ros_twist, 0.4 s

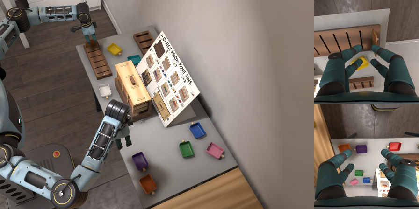R 474 -276 290, 0 0 -100, 0 100 0, 60, tips 19 -38 131, 19 38 131, -19 38 131, -19 -38 131. L 562 434 118, 10 8 -99, 9 99 9, 17, tips 19 17 131, 19 -17 131, -19 -17 131, -19 17 131. Base. Camera 341 -724 1352, 27 43 -86, 91 -41 8

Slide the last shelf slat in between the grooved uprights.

right_twist: {linear: {x: 0.000, y: 0.000, z: 0.000}, angular: {x: 0.00, y: 0.00, z: 0.00}}
right_gripper: {position: 0.060}
right_thumb: {thumb_x: 0.000, thumb_y: 0.000, thumb_z: 0.000}
right_index: {index_x: 0.000, index_y: 0.000, index_z: 0.000}
right_middle: {middle_x: 0.000, middle_y: 0.000, middle_z: 0.000}
right_ring: {ring_x: 0.000, ring_y: 0.000, ring_z: 0.000}
left_twist: {linear: {x: 0.002, y: 0.048, z: -0.007}, angular: {x: -0.14, y: 0.13, z: 0.15}}
left_gripper: {position: 0.017}
left_thumb: {thumb_x: 0.000, thumb_y: 0.000, thumb_z: 0.000}
left_index: {index_x: 0.000, index_y: 0.000, index_z: 0.000}
left_middle: {middle_x: 0.000, middle_y: 0.000, middle_z: 0.000}
left_ring: {ring_x: 0.000, ring_y: 0.000, ring_z: 0.000}
cmd_vel: {linear: {x: 0.000, y: 0.000}, angular: {z: 0.000}}
